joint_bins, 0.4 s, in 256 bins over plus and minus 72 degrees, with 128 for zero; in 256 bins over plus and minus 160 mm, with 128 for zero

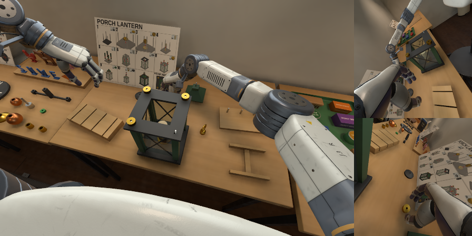R joints 73 -6 -86 45 93 -49 -33, 618 166 808, 0 0 -100, 25 97 0, 42, tips 15 18 125, 24 75 125, 6 75 125, -10 40 66, -22 40 59. L joints 82 88 -73 103 124 -80 -61, 425 394 1003, 0 0 -100, -25 97 0, 44, tips 15 -17 124, 24 -77 125, 6 -76 125, -10 -40 66, -21 -39 59. Torso joints 651. Base. Head 14 55. Camera 120 17 1352, 56 14 -82, 24 -97 0

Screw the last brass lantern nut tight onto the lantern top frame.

125 126 129 122 128 129 123 111 128 128 128 128 128 128 128 128 128 128 128 128 128 128 128 128 128 128 128 128 128 128 116 128 128 128 128 128 128 128 128 128 128 128 128 128 128 128 128 128 128 128 128 128
